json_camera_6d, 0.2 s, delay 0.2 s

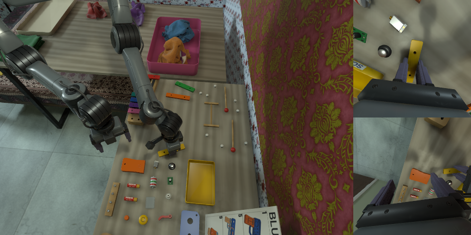R -228 93 744, 0 55 84, 91 -34 22, 94. L -22 139 872, 0 55 83, -33 -79 52, 25. Base. Camera 1618, 0 -55 -84
{"right": {"position": [-0.228, 0.093, 0.744], "rotation": [-0.408, -0.762, 0.503, 0.913, -0.343, 0.221], "gripper": 0.094}, "left": {"position": [-0.022, 0.139, 0.872], "rotation": [-0.944, 0.276, -0.183, -0.331, -0.785, 0.523], "gripper": 0.025}, "base": [0.000, 0.000, 0.000]}

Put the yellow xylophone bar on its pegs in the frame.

{"right": {"position": [-0.228, 0.093, 0.744], "rotation": [-0.408, -0.762, 0.503, 0.913, -0.343, 0.221], "gripper": 0.094}, "left": {"position": [-0.022, 0.133, 0.864], "rotation": [-0.944, 0.276, -0.183, -0.331, -0.785, 0.523], "gripper": 0.000}, "base": [0.000, 0.000, 0.000]}
